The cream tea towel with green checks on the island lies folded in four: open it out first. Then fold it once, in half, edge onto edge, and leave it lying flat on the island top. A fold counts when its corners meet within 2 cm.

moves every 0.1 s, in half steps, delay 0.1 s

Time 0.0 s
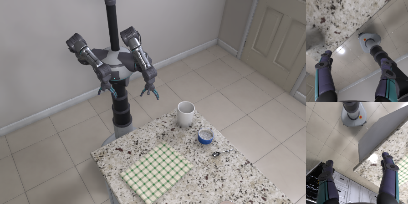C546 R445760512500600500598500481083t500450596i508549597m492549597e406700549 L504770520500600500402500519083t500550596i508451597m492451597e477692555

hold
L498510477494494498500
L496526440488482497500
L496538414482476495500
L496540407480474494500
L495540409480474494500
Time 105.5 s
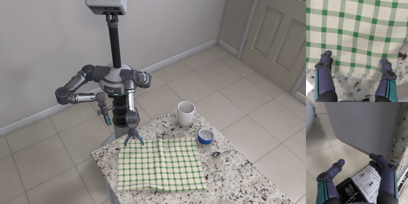C546 R438824514524581446542441431044t500472596i508527597m492527597e373784534 L483812466506594467401503489083t500550596i508450597m492451597e477741527

L489508495
L484504495500498500500
L481504492500496500500m500503501
L486504493m500504501
L493504496
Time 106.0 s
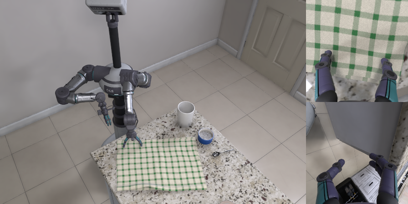C546 R438824514524581446542441431044t500472596i508527597m492527597e373784534 L480814465506595468401502487083t500550596i508450597m492448596e475743526

Lt500500501m500505502
Lm500505502
Lt500499501m500506503
hold
Le512498496
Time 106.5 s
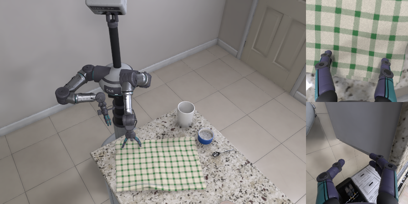C546 R438824514524581446542441431044t500472596i508527597m492527597e373784534 L479814465506595468401502486083t500551596i508450597m492449596e475743525

Lt500498500m500506502e526496493
Le535496490
Lm500506502e538496489
Lt500497501m500507503e540498490
Le540502490
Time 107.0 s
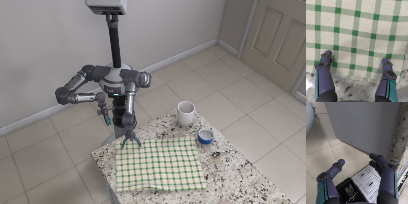C546 R438824514524581446542441431044t500472596i508527597m492527597e373784534 L479814465506595468401502486083t500551595i508450597m492449596e482742524

Le543504490
Lt500496502m500508503e544506488
Le546510487
Le548514486
Lm500508503e549518487
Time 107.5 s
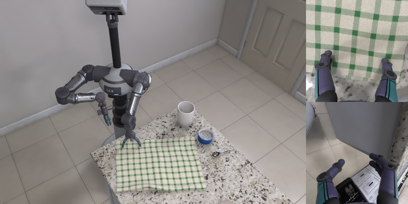C546 R438824514524581446542441431044t500472596i508527597m492527597e373784534 L479814465507595468401502487083t500551596i508450597m492450596e493742522

Le550524485
Lm500508503e550530485
Lt500496502e549536484
Le548540486
Lm500508503e543544485
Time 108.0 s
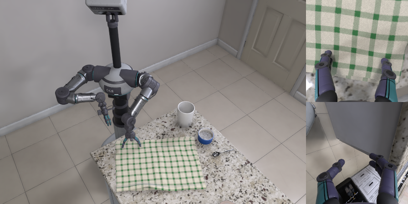C546 R438824514524581446542441431044t500472596i508527597m492527597e373784534 L479814465506595468401502487083t500550596i508450597m492450597e506749518

Le540550486
L503498499m500508502e534546489
L503474499e518518498
L503450502t500497501m500507502e509490508
L504436512496500499500t500501499m500498499e512474518
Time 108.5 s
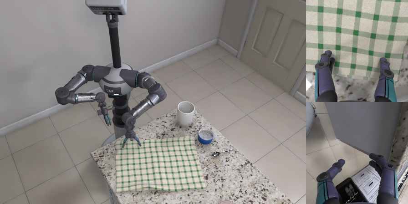C546 R438824514524581446542441431044t500472596i508527597m492527597e373784534 L479811465506595468401502487083t500548597i508451597m492456598e515758516

L508430524492500502500t500503498m500494498e525470528
L516426541485502505500e545468541
L522424555480502506500t500502499m500495499
L523422563477502506500
L523422563477502506500m500499500
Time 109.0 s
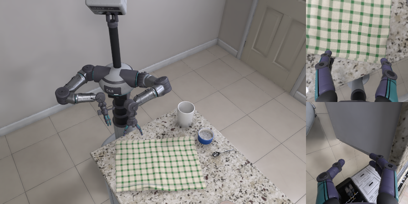C546 R438824514524581446542441431044t500472596i508527597m492527597e373784534 L482793473504591458401498488083t500550596i508451597m492452597e524750525

L523424563478502505500
L520434554481502504500
L511462531489502502500
L503488509
hold
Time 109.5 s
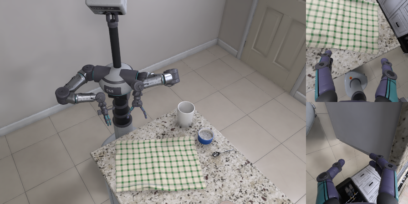C546 R438824514524581446542441431044t500472596i508527597m492527597e373784534 L487775487499582443401492490083t500550596i508451597m492451597e535748539

hold
hold
hold
hold
hold
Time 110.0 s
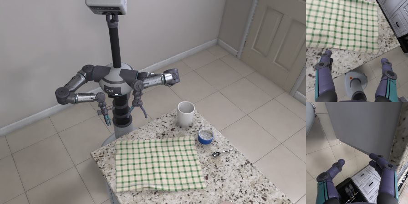C546 R438824514524581446542441431044t500472596i508527597m492527597e373784534 L487775487499582443401492490083t500550596i508451597m492451597e535748539

hold
hold
hold
hold
hold
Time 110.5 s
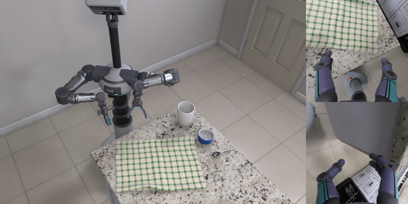C546 R438824514524581446542441431044t500472596i508527597m492527597e373784534 L487775487499582443401492490083t500550596i508451597m492451597e535748539

done
